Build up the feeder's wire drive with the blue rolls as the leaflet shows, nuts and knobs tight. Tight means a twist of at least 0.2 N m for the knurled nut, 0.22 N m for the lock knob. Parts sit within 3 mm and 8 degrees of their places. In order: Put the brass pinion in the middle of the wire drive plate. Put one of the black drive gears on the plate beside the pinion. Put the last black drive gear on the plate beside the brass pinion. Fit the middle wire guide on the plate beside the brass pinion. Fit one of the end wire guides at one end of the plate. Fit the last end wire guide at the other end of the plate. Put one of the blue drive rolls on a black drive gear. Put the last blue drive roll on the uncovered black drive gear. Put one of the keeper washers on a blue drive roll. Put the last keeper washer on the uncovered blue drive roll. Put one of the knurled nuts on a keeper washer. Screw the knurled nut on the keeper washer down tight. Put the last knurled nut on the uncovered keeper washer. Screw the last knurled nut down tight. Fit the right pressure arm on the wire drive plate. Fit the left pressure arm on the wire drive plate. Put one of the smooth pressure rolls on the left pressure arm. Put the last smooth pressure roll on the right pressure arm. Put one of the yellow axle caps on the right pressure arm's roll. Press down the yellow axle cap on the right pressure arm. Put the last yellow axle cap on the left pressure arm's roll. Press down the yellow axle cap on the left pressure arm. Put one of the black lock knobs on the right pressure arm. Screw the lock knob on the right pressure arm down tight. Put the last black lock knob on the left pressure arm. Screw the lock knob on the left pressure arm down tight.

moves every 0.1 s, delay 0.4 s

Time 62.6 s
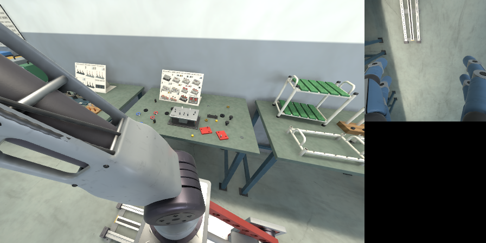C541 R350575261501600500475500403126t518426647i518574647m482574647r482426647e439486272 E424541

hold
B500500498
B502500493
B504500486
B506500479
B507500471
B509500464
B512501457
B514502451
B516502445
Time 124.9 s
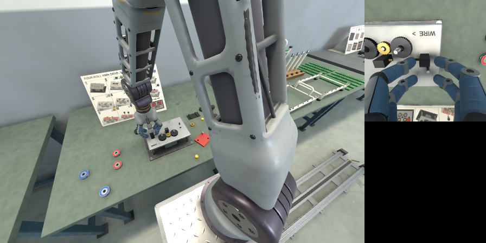C549 R462622341500600500409500458030t519477647i518523647m482522646r482477646e500482303 E476548

R494482516500503500500
R488489531500507500500
R482498544500511500500
R479514552500513500500
R479526552500514500500
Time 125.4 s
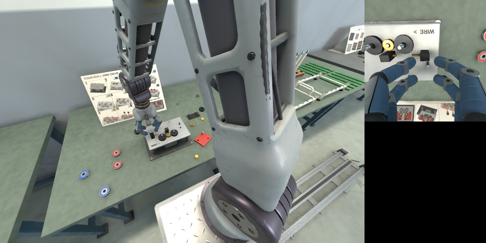C549 R461616343500600500409500459030t519477647i518523647m482523646r482477646e502480300 E476548

R483537541500513500500
R488541528500511500500
R494536514501507500500
R497527507
R500514501
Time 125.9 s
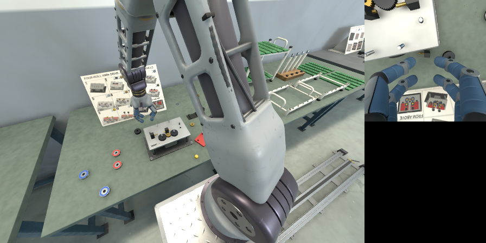C549 R452621365500600499403500478030t519477647i518523647m482523646r482477646e496488313 E476548

R500506500
hold
hold
R500501497500499500500
R499503495500497500500
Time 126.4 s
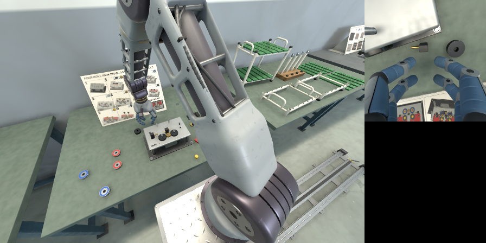C549 R450635371500600500401500486030t519477647i518523647m482523646r482477646e488499324 E476548

R499506494500497500500
R500509494500498500500
R502511494
R502512494
R502511496
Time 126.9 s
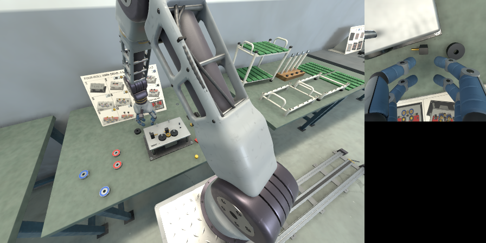C549 R450635370500600500401500483030t519477647i518523647m482523646r482477646e488499324 E476548

R501510497
R501507498
R500504499
hold
hold
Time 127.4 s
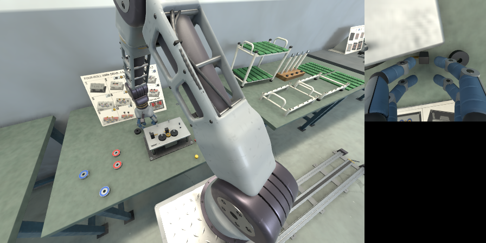C549 R450641367500600500402500482030t519477647i518523647m482523646r482477646e486501324 E476548

Rt500504500i500496500m500497500r500503500
R501500500500501500500t500505500i500494500m500495500r500505500
Rt500505500i500494500
Rt500505500i500494500m500495500r500505500
Rt500502500i500498499m500498500r500502500
Rt500508497i500488495m500489496r500511496
R500499500t500515493i500478490m500480491r500521491
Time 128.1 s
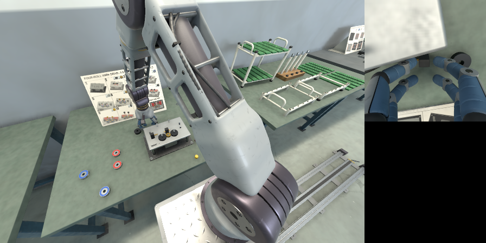C549 R450642367500600500402500482026t519479647i518522647m482521646r482479647e486502325 E476548

R499497501t500519491i500474487m500476488r500525488
R499493502t500517492i500476488m500484492r500516492
R498491504t500516493i500477489m500487494r500512494
R498488505t500515494i500478491m500489495r500511495
R497487506t500514495i500480492m500490496r500510496
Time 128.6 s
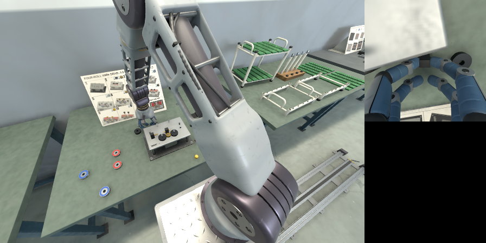C549 R451642367500600500401500483013t519485646i518514646m482508643r482492643e486502325 E476548

R497484507t500513495m500491496r500509496
R496483508t500512495i500482493m500493497r500507497
R497482507t500510496i500485494m500495498r500504498
R497483506t500508496i500488495m500498499r500502499
R499482504t500507497i500489496m500499500r500501500
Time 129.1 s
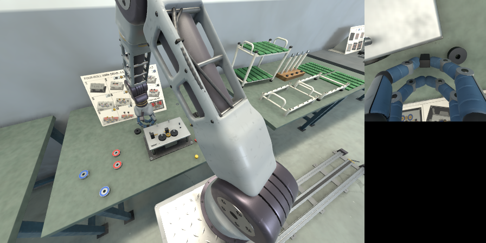C549 R450637369500600500401500483012t519486646i518514646m482506642r482495642e487500324 E476548

R501481501500503500500i500491496m500500501r500500501
R508475497500515500500i500490497m500499500r500501500
R515471493499528500500i500489496r500502499
R522470490500542501500i500490496r500501499
R527476488500551501500t500507498m500499500
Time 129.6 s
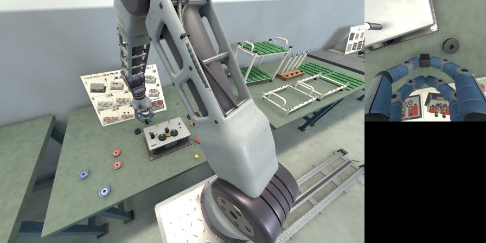C549 R448629372500600500401500483013t519485646i518514646m482507643r482494643e490497322 E476548

R531480487500557500500t500506498i500491497
R533484486499558500500t500507498
R534487486499558500500m500500499r500500499
R534490485499558500500t500506498i500492497m500501500r500499500
R535492485499558500500t500505498i500493497m500502500r500498501
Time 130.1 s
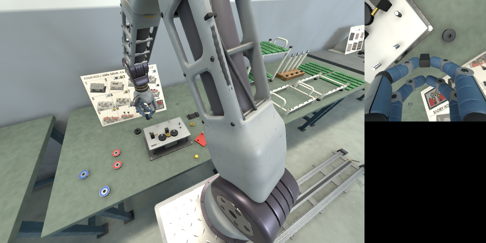C549 R456616368499600501407499536013t519485646i518514646m482507644r482493644e499487314 E476548

R536494484500558500500m500502501
R536497485500558500500
R536499484500558500500t500506498i500492497m500499500r500501500
R536502485500558500500i500491497
R536505484500556500500
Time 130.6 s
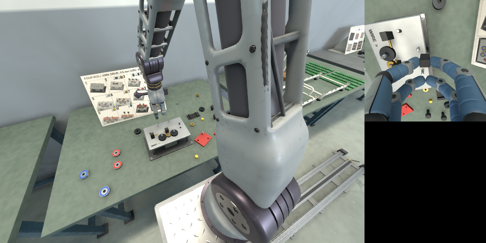C549 R471610362500600500470500595013t519485647i518515647m482508644r482492643e510479305 E476548

R534511486499547500500
R531515487499536500500
R520517492500521500500t500505498i500493498m500501500r500499500
R510516495500509500500
R502511499
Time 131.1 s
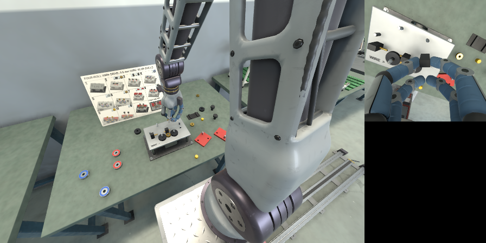C549 R491609353500600501571500570013t519485647i518515646m482508644r482492644e519475298 E476548

R501504500500500499500
Ri500491497
R500500500t500506498m500499500r500501500
hold
R499500500
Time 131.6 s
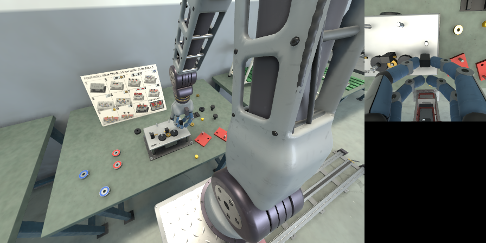C549 R500617349500600500591500541014t519485646i518515647m482509644r482491644e521475301 E476548

R499500499
R498501499
R499503499t500505498i500493497m500501500r500499500
R499505500500499500500t500504498m500502500r500498500
R500507500i500493498
R500508500t500505498i500492497m500500499r500499500
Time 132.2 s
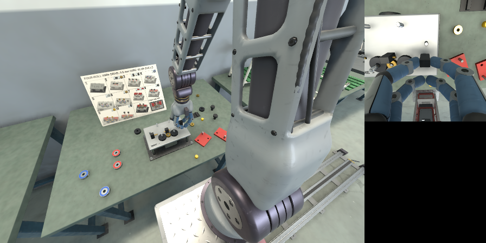C549 R500617349501600500591499541013t519485646i518515647m482508644r482492644e521475301 E476548

R500509500t500509497i500488496m500495498r500505498
R500508500t500512495i500483493m500491496r500510496
R500506500i500482493m500491497r500510496
R500503500t500511496i500484494m500494498r500506498
R500502500t500510496i500485494m500496498r500504498
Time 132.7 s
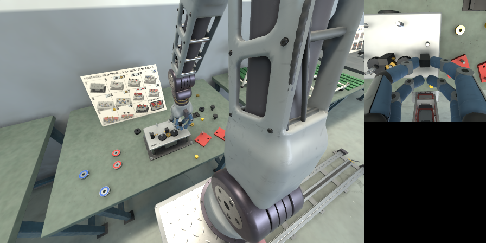C549 R500619349501600500591499542014t519485646i518515646m482509644r482491644e520476303 E476548

Rt500509497i500487495m500497499r500503499
Rt500507497i500488495m500499499r500502499
Rt500507498i500489496m500499500r500501500
Rt500505498i500492497m500499500r500501500
Rt500502499i500497499m500499500r500501500
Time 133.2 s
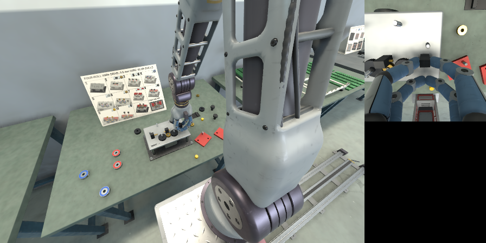C549 R500622349501600500591499542013t519485646i518514646m482506643r482494643e519477305 E476548

Rt500500499i500501500m500499500r500500499
R500500500t500499500m500500499
Ri500501500m500501500r500499500
Rt500499500r500499500
Rt500497500i500503500m500503500r500497500
Rt500493500i500506500m500510501r500490501
Rt500491500i500509500m500515502r500485502
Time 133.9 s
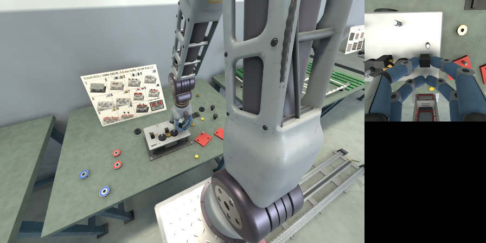C549 R500622349501600500591499542017t519483646i518516647m482508643r482492643e519477305 E476548

Rt500489500i500511500m500517503r500482503
Rt500489500i500512500m500516502r500483502
Rt500493500m500512501
hold
hold
hold
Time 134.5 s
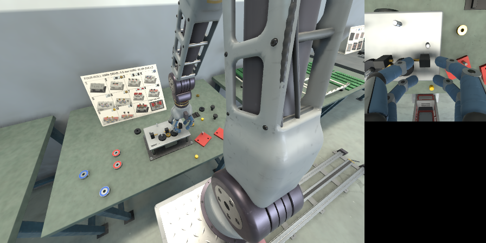C549 R500622349501600500591499542039t519472646i518527647m482524646r482476646e519477305 E476548

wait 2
R500498500
R500496500
R500491500
R499486498
R492482492
R483483485
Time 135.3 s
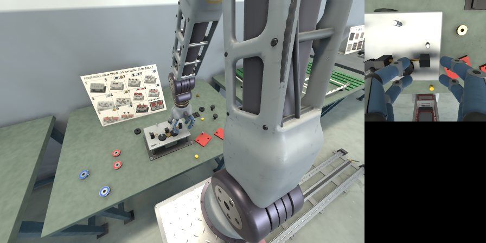C549 R500622349501600500591499542051t519467646i518533647m482533646r482467646e519477305 E476548

R470486473
R460490464500500501500
R452494457
R449498455
R447502453
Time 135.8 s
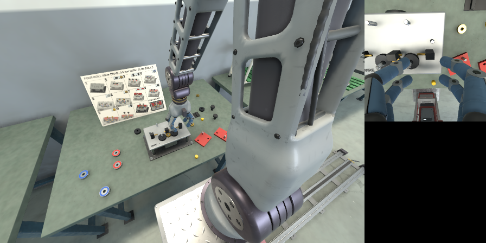C549 R498616347501600500591499542051t519467646i518533647m482533646r482467646e520474298 E476548

R448504453
R448506453
R448508453
R447510453
R448512453
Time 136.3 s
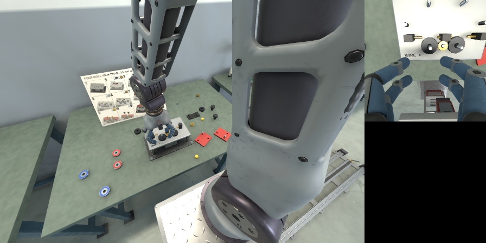C549 R477612328501600501591499542051t519466646i518533647m482533646r482467646e514473287 E476548

R448514453498501501500
R449517454
R449521455
R452525457
R459530464
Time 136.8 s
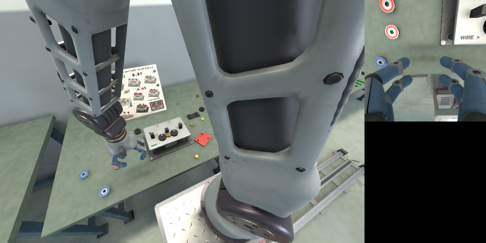C549 R449616303501600502591498542051t519466646i518533647m482533646r482467646e498476281 E476548

R469532473
R481528484
R491521492
R498512498
hold
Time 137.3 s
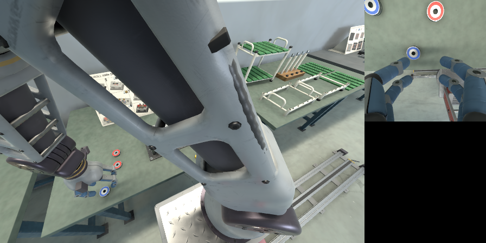C549 R427625283501600501591499541051t519466646i518533647m482533646r482467646e477486274 E476548

hold
hold
R500502501
R501505502
R501510502
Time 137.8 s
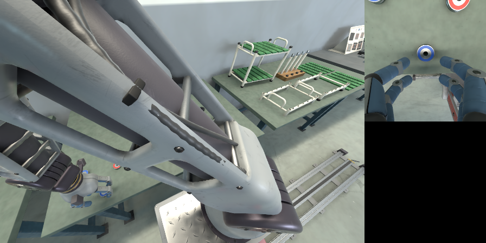C549 R420636277500600500591500541051t519466646i518533647m482533646r482467646e469493272 E476548

R501513501
R501516501
R501516501
R500514500
R500512500
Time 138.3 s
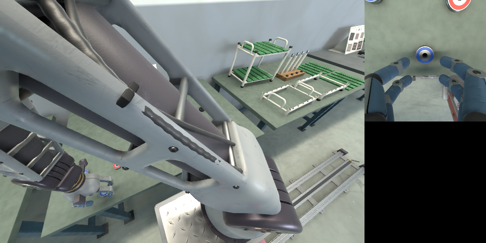C549 R420639278500600500591500541051t519466646i518533647m482533646r482467646e468493273 E476548

R500509500
R500507500
hold
R500502500
hold
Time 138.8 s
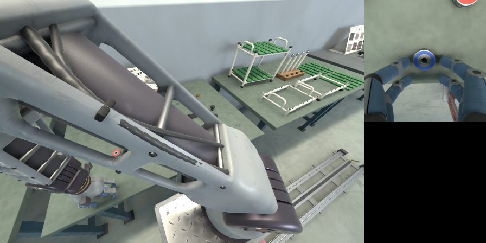C549 R421646278500600500591500541051t519466646i518533647m482533646r482467646e463498273 E476548

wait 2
Rt500503500i500497500m500497500r500503500
R500500500t500507500i500495500m500496500r500504500
Rt500505500r500504500
Rt500505500i500495500m500496500r500504500
Rt500504500i500495500m500496500r500504500
Rt500499500i500495500m500496500r500504500
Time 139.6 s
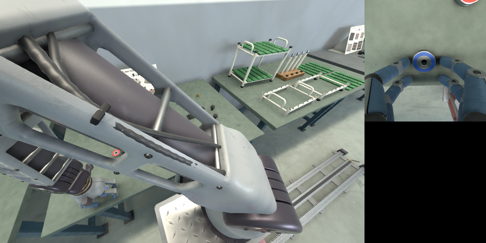C549 R421647278500600500591500541050t519467646i518533646m482533646r482468646e461499273 E476548

Rt499500500i500499500m500499500r500501500
Rt500510497i500486496m500487496r500513496
Rt500521493i500473489m500474490r500526490
Rt500526490i500464484m500467485r500533485
Rt500522492i500469487m500482492r500519492
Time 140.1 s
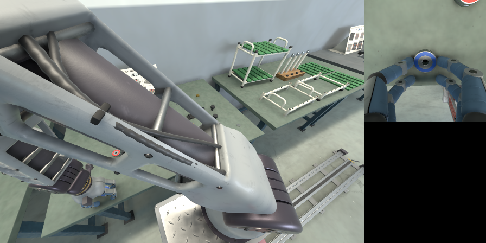C549 R421647278500600500591500541037t519474647i518527647m482527646r482474646e461499273 E476548

Rt500519494i500474491m500496500r500505500
Rt500514496i500481494m500502502r500498502
Rt500511497i500486496m500506503r500494503
Rt500508498i500489497m500508503r500491503
Rt500506499i500491499m500509504r500490504
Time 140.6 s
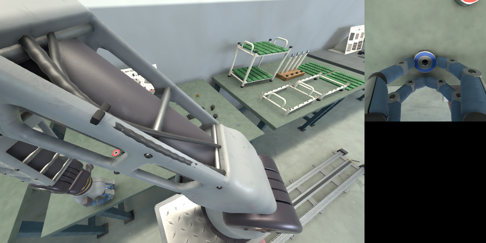C549 R421647278500600500591500541032t518476646i518524646m482506639r482495639e461499273 E476548

R500499500t500505499i500493499m500508503r500492503
R500498500t500504499i500494499m500507502r500494502
R500494500i500495499m500505501r500495501
R501488501t500503499i500496499m500504501r500496501
R506481506
